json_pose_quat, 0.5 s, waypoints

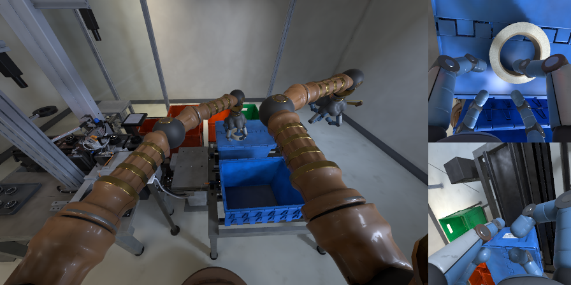R 825 -648 457, 36 -20 -91, -38 86 -34, 15, tips 0 0 179, 34 0 132, 0 34 132, -34 0 132. L 869 -169 317, 15 -7 -99, 75 -64 16, 69, tips 0 45 179, 45 0 179, 0 -44 178, -45 0 179. Camera 124 -6 921, 74 -3 -67, -4 -100 0
{"right": {"position": [0.825, -0.648, 0.457], "rotation": [0.157, -0.221, 0.952, -0.142], "gripper": 0.015, "thumb": [0.000, 0.000, 0.179], "index": [0.034, 0.000, 0.132], "middle": [0.000, 0.034, 0.132], "ring": [-0.034, 0.000, 0.132]}, "left": {"position": [0.869, -0.169, 0.317], "rotation": [0.065, 0.904, 0.419, 0.050], "gripper": 0.069, "thumb": [0.000, 0.045, 0.179], "index": [0.045, 0.000, 0.179], "middle": [0.000, -0.044, 0.178], "ring": [-0.045, 0.000, 0.179]}}

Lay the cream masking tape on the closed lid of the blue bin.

{"left": {"position": [0.882, -0.105, 0.376], "rotation": [0.074, 0.895, 0.435, 0.064], "gripper": 0.070, "index": [0.044, -0.001, 0.179], "middle": [0.000, -0.045, 0.178], "ring": [-0.045, 0.000, 0.178]}}
